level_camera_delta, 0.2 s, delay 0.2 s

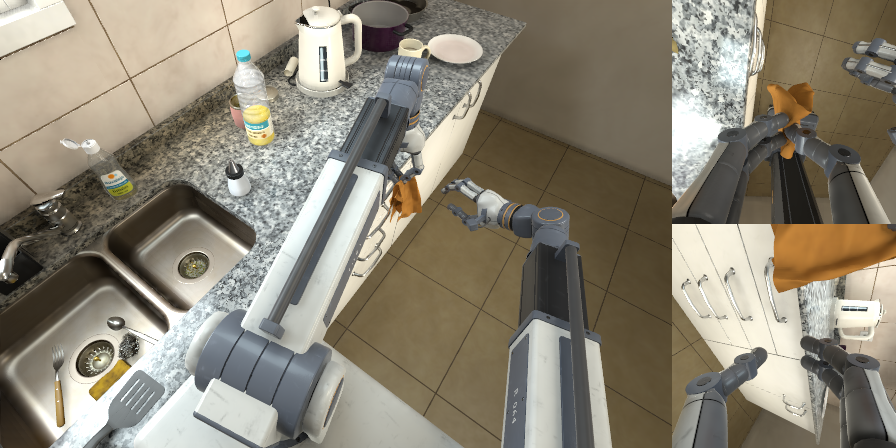R 291 705 567, -55 47 69, -28 -88 38, 35, tips 0 -27 146, 12 25 147, -12 26 147. L 146 614 558, 9 99 -7, 88 -11 -46, 0, tips 0 10 146, 12 -3 147, -12 -3 147. Camera 1634, 0 82 57, 100 0 0

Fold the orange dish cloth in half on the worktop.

R500500500500500500501t500500500i500500500m500500500 L487559512492517483500t500494498i500506498m500503498
